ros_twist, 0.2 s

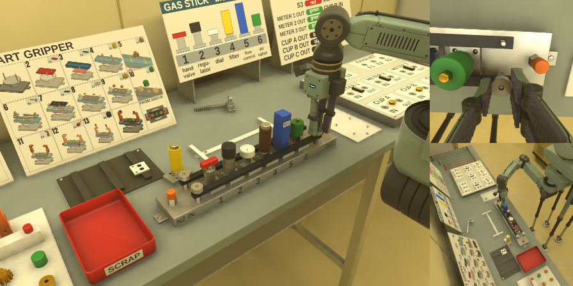R 565 -169 77, 0 0 -100, 3 -100 0, 22. Base. Camera 96 460 526, 69 -47 -55, -58 -81 -4

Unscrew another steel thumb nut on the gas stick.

twist: {linear: {x: -0.001, y: -0.004, z: 0.000}, angular: {x: 0.00, y: 0.00, z: -0.83}}
gripper: {position: 0.037}
cmd_vel: {linear: {x: 0.000, y: 0.000}, angular: {z: 0.00}}
